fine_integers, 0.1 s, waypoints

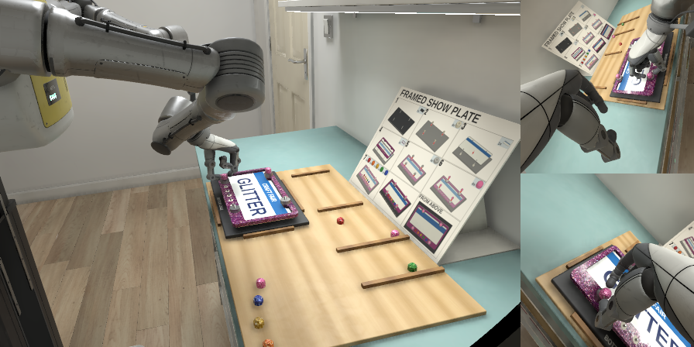R 452 180 57, 1 1 -100, 94 35 1, 11, tips 17 33 122, 18 71 124, 7 48 68, -11 46 61. L 431 387 211, 0 0 -100, -71 71 0, 18, tips 16 -27 122, 17 -75 124, 7 -47 80, -11 -43 72. Base. Camera 364 -862 500, 17 91 -39, 98 -21 -7
45160,17999,5658,17925,25767,128,1057,1677,3267,12176,1827,7114,12353,720,4775,6834,-1071,4568,6093,43085,38674,21138,12048,-28978,-41,1813,1574,-2653,12211,1740,-7469,12398,655,-4704,8033,-1069,-4314,7160,0,0,0

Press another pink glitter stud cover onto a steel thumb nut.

45318,18016,5961,17944,25683,153,1214,1688,3032,12177,1829,7135,12351,721,4630,7846,-1068,4396,6903,43087,38716,21115,12098,-28950,-14,1857,1536,-2674,12203,1656,-7441,12353,649,-4710,8098,-1070,-4408,7121,-6,-4,-1
